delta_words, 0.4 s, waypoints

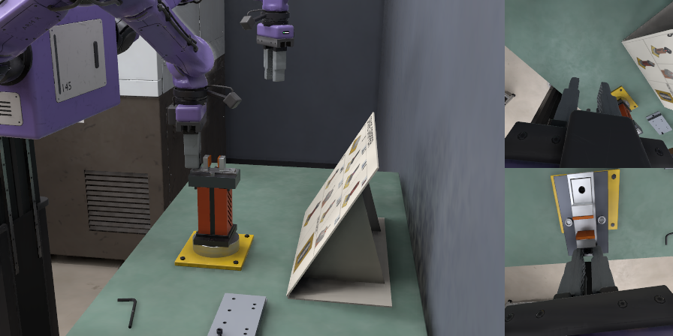R -122 388 1233, 0 100 0, -6 0 -100, 14. L 55 262 1531, 0 100 0, 50 0 -87, 28. Base. Camera 593, 0 31 95, 100 0 0

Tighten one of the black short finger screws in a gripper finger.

R right 1 near 8 ccw 38 L right 0 tipaway 0 B500500500
